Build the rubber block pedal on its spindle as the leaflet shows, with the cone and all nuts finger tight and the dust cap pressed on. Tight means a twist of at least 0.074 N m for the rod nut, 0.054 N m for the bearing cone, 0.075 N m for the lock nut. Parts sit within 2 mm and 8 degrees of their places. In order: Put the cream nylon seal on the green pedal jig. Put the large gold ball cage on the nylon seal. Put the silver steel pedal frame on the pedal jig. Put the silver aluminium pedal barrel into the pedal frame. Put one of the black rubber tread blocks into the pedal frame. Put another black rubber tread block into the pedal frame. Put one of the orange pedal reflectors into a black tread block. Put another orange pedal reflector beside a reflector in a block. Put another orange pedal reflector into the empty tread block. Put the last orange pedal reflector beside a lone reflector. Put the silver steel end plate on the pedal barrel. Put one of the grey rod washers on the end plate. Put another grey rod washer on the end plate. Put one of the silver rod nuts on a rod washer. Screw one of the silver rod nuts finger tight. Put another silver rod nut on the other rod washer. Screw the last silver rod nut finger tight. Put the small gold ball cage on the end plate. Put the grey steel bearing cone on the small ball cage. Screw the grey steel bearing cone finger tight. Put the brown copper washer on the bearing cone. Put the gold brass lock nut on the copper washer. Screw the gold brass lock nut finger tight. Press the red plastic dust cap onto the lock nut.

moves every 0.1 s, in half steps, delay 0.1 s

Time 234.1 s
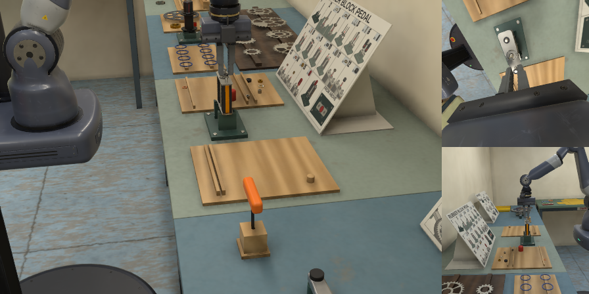C528 R501611550500600500599500516011e432504541

R497504499
R499502498
hold
hold
hold
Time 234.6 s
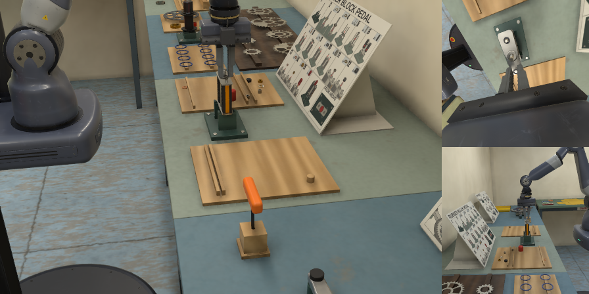C528 R501612550500600500599500516011e432504541

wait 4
R498500501
hold
hold
R499500498
hold
hold
hold
R499500498
hold
R500502500
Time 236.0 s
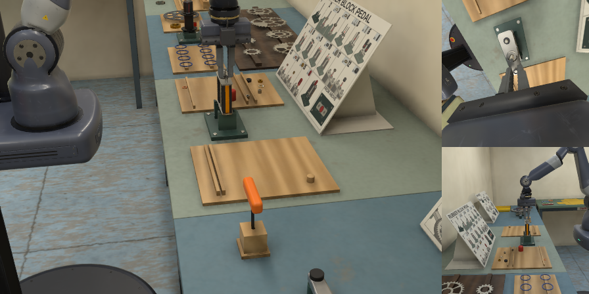C528 R501612550500600500599500516011e433504541

hold
R499500498
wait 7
R499500498
R499502498
R499504498
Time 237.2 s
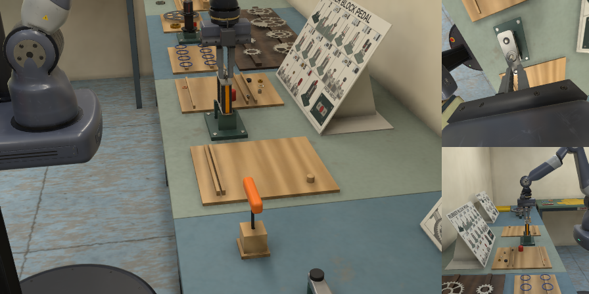C528 R501613550500600500599500516011e433504541

R499504498
hold
hold
hold
